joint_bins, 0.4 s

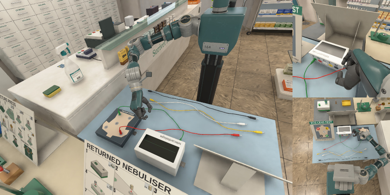R joints 56 60 -64 98 80 -42 37, 585 -168 138, -6 52 -85, 100 10 -2, 11, tips 17 29 106, 17 66 108, 7 43 74, -10 40 66, -22 39 59. Torso joints 710. Base. Camera 965 116 669, -61 -45 -66, -51 85 -12

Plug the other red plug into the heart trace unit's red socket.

128 116 118 161 80 121 179 30 128 128 128 128 128 128 128 128 128 128 128 128 128 128 128 129 128 128 128
